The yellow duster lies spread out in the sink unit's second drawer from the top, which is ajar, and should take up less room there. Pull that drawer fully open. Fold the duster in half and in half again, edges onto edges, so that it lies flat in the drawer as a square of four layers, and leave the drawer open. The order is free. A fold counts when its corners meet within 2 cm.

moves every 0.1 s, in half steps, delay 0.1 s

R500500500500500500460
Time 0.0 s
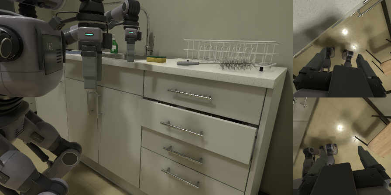C515 R469528371500600499511499401094e408470332 L484520470501600500510500401094e442475528

R496510501502500499460
R489528501509502497460
R485552502519504493500
R486574506524506488500
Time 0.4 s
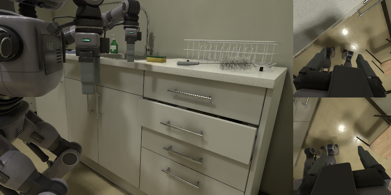C515 R467536371504600509509508401056e405477328 L484520470501600500510500401094e442475528

R492580514526508489481
R501570517526508491500
R509560517523508492500
R520560525523510492500
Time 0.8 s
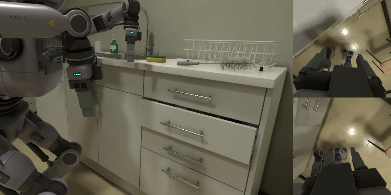C515 R467549374511596524505524403052e401506321 L484520470501600500510500401094e442475528

R536568534527514493500
R553570541529518494500e511568512
R567562547531520493500
R578552554533518495500
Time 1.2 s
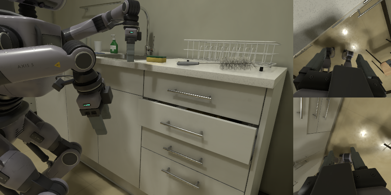C515 R479565383521587544493546412052e404525324 L484520470501600500510500401094e442476528

R585544558532518497500
R588536563530518498500
R589528566532518499500
R588522568532518499500
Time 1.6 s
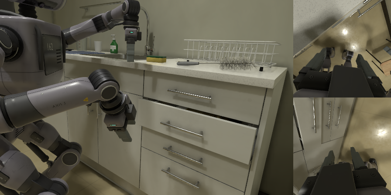C515 R495573395527577558484563424052e415544336 L484520470501600500510500401094e442476528

R587518572533518501500
R584516575533518501500
R580514574534518499500
R580514576532520497500
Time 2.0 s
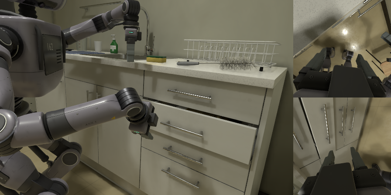C515 R513577411535561571475579444052e426554352 L484520470501600500510500401094e442476528

R580514576531524494500
R577514571525526493500
R570512558517524491500
R555512541512520489500
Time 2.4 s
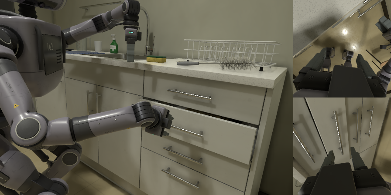C515 R530581427551545573473589464052e433559368 L484520470501600500510500401094e442476528

R537508523507514492500
R521506508502510494500
hold
R502502501500502500500
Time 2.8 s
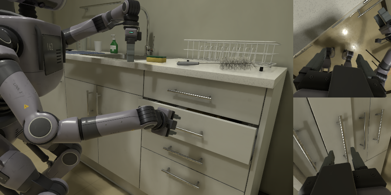C515 R534582430557542571474591467052e434560373 L484520470501600500510500401094e442476528

hold
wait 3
R501500496
hold
hold
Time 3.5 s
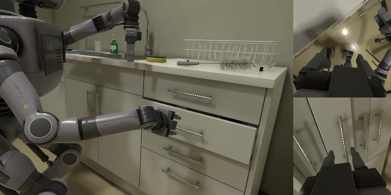C515 R534582429557542571474591467052e434560372 L484520470501600500510500401094e442476528

hold
R513514514500500500482
R529528527
R539536538
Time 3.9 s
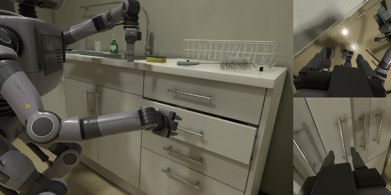C515 R538586433557542571474591467047e437560377 L484520470501600500510500401094e442476528

R539536538
R534530539500500500500
R530522534
R517512522500500500500
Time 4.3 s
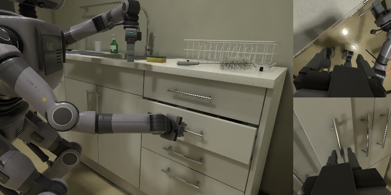C515 R545592440557542571474591467034e444555388 L484520470501600500510500401094e442476528

hold
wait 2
R501500498500500500466
hold
hold
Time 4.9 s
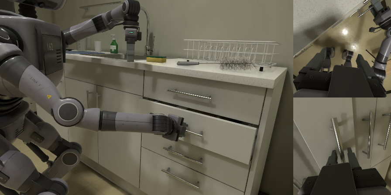C515 R545592441557542571474591467034e445554390 L484520470501600500510500401094e442476528

R500500500
hold
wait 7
R498500499
R491500489
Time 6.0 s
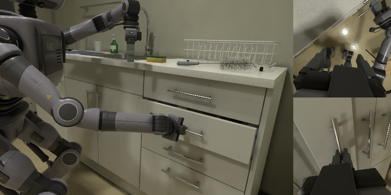C515 R545592440557542571473591467012e445554390 L484520470501600500510500401094e442476528

R479500473
R459502448
R446502430
R437504417
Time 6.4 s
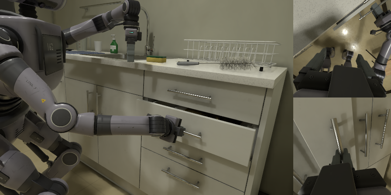C515 R538592432557542571474591467012e437560380 L484520470500600500510500401094e442476528

R434504414
R432506411
R432506411e433506424
R434508412499498502500
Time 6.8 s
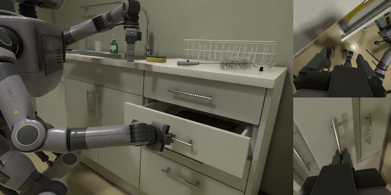C515 R525591416558541571474591468012e422565364 L484520470500600500510500401094e442476528

R434508412
R433508409
R433510409
R434510412
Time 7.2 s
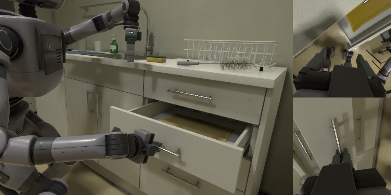C515 R511591399558541571474591468012e407564352 L484520470500600500510500401094e442476528

R435512410
R433512409
R435512410
R435514410
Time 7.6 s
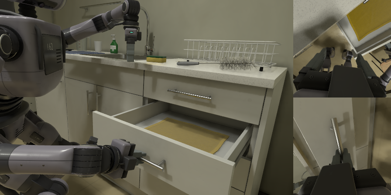C515 R497591381557541571474591468012e393560344 L484520470501600500510500401094e442476528

R437514410
R445514419
R453514432498500501500
R464514446
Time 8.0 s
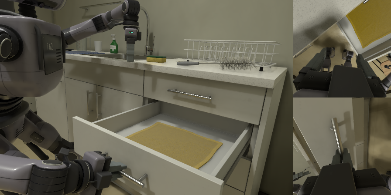C515 R484590366557541571474591468012e383557341 L484520470501600500510500401094e442476528

R473516457
R480516467
R485516473
R488516476
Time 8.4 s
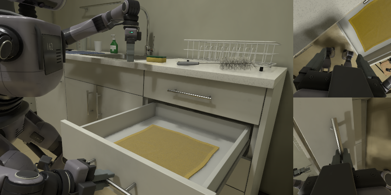C515 R478590359557541571475591468012e380556340 L484520470501600500510500401094e442476528

R492516479
R492516479
R491516481
R494516484
